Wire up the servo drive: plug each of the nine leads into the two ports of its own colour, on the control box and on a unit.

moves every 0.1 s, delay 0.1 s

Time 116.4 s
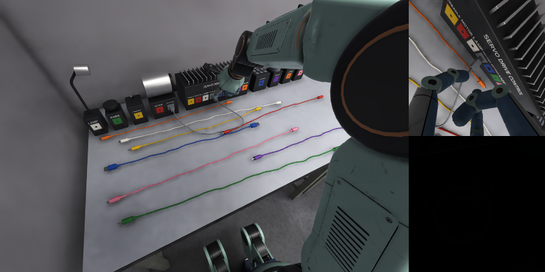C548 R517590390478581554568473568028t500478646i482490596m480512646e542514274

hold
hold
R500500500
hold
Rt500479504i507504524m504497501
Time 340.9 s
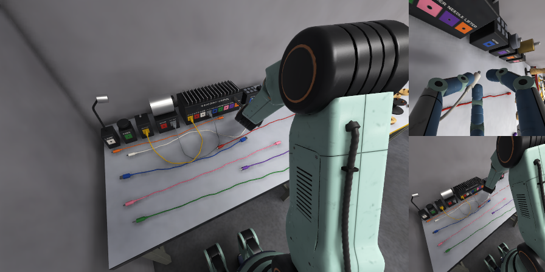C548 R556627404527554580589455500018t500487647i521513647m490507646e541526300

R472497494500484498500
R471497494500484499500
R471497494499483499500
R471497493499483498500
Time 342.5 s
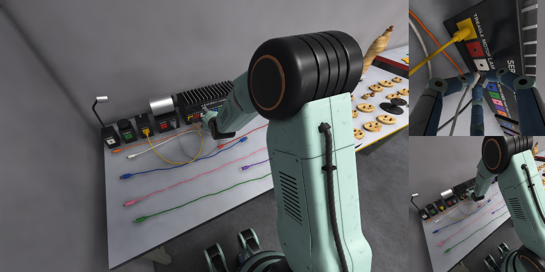C548 R502635400479553582561441554018t500487646i521513647m490507646e531529301

R496501508
hold
R499500501
hold
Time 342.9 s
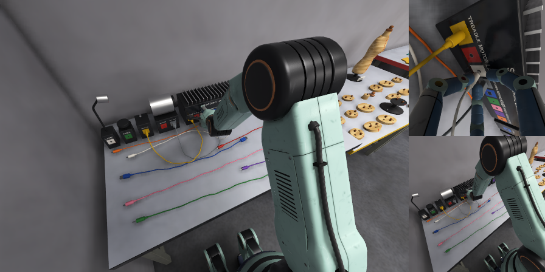C548 R501636404480553582561441553017t500487646i521513647m490507646e530532304

hold
hold
hold
hold
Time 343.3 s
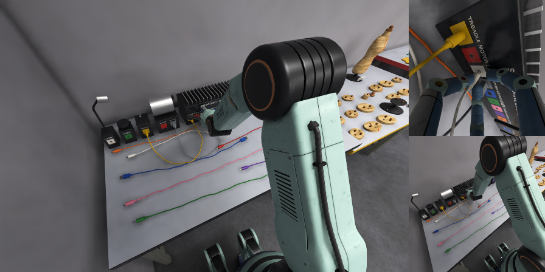C548 R501636404480553582561441553017t500487646i521513647m490507646e530532304

R499499500
R499499501
R499500502
R499501503
hold
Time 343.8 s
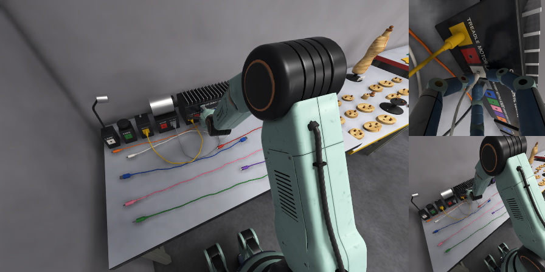C548 R500636404480553582561442553017t500487646i521513647m490506646e530532304

hold
Rt500497501m494505503
Rm492506504
Rm495504502
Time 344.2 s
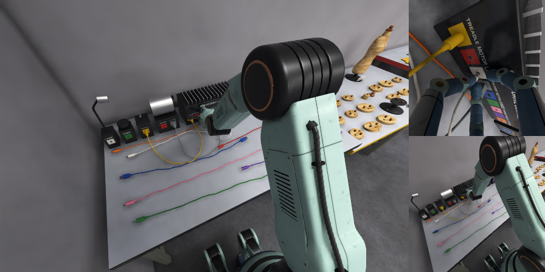C548 R500636405480553582561441553014t500489645i521513647m492504645e530532305

Rt500499501m497502501
Rm500499500
Rm501499500
hold
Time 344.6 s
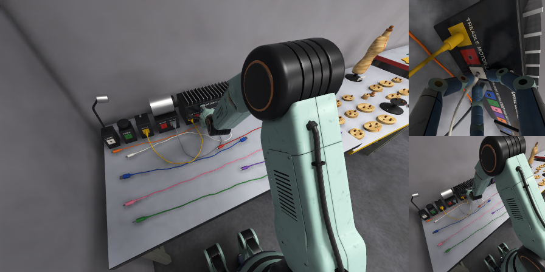C548 R500636405480553582561441553020t500487647i521513647m487508647e530532305

hold
hold
hold
hold
hold
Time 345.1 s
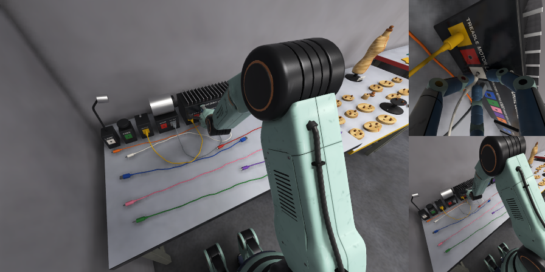C548 R500636405480553582561441553020t500487647i521513647m488508647e530532305

Rt500494500i503501500m499500499
hold
hold
Ri502501500
Ri503502500
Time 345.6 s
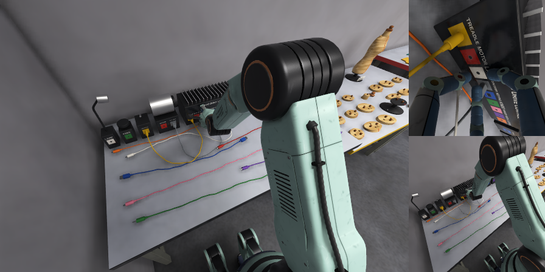C548 R500636405480553582561442553025t500481647i523513646m487508646e530532305

Ri504503501
Ri504503501
Ri505503501
hold
Ri505502502
Ri504502502
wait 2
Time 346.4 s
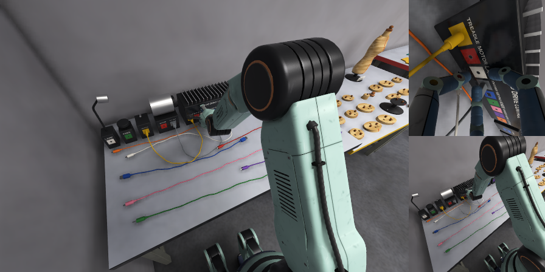C548 R500636404480553582561441553026t500481647i525514647m487508646e530532305

R500500500499498500500i503501502
R500500499499497501500
R501500498499496502500
R502501496499493503500i503500500
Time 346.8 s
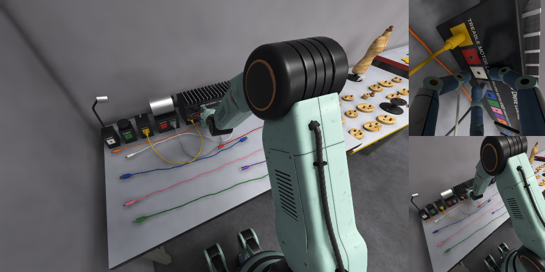C548 R500636404477554581560443555027t500481647i525515648m487508646e530532304

R503502494498491505500i501499498
R503503493496491506500i498499498
R502504494496493506500
R502505495497495505500
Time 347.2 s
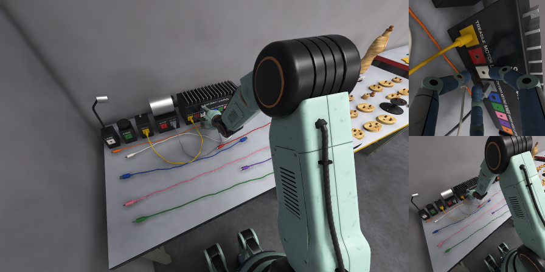C548 R501636401463555575557449565027t500481647i526514647m487508646e534531305

R501504497498496503500i499500500
R501503498499498502500
hold
hold
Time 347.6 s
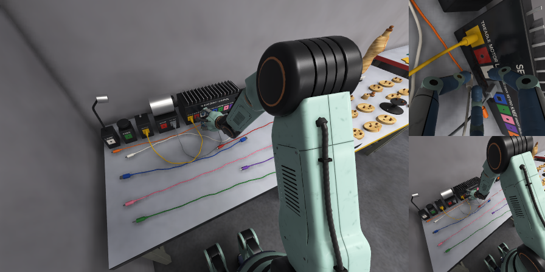C548 R501638400458554572556453568027t500481647i525514646m487508646e536532306

hold
Rt500502500i495497500m498501500
hold
hold
Ri498499500
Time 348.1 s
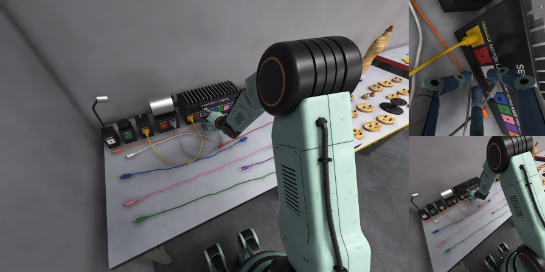C548 R501638400458554572556453568024t500482647i522512647m486508646e536532306

hold
hold
hold
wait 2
R500500500500500499500
